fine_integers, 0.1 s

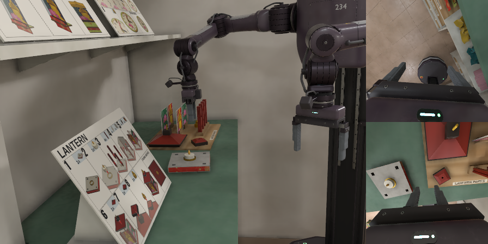R 375 -458 145, -2 3 -100, -83 -55 0, 37. L 503 144 160, 0 0 -100, 0 -100 0, 110. Base. Camera 1336 541 479, -65 -72 -25, -73 68 -7
37459,-45812,14456,-27542,14736,459,3747,50256,14353,16021,-31413,-4,34,11000,0,0,0

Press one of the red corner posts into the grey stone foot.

33340,-49015,15549,-27625,14782,366,3595,50276,14345,16006,-31422,-2,23,11000,-17,-12,-2
